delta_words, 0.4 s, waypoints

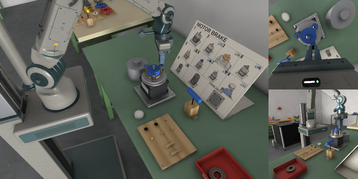R 83 544 742, -1 100 1, -11 -2 99, 8. Base. Camera 737, -6 70 72, 100 8 0

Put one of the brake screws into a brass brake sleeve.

R left 1 down 11 close 7 B500500500
